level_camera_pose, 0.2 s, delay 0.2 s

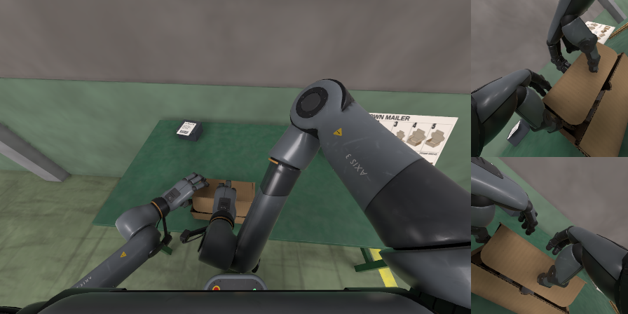R -39 524 259, 5 90 43, 10 -44 89, 55, tips 16 10 124, 27 82 125, 6 82 125, -13 40 67. L -140 536 293, 31 80 51, -57 59 -57, 64, tips 16 -6 123, 27 -87 125, 6 -87 124, -16 -87 121. Base. Head 0 49. Camera 668, 0 75 66, 100 0 0
R490631315505590543510456589055t500500500i500500500m500500500r500500500 L465634323531580551443559443064t500500500i500500500m500500500r500500500 B500500500 E500500

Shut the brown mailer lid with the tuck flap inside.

R490631315505590544510456589053t501502500m500499500 L465634324531580551443559442062t501498500 E499500
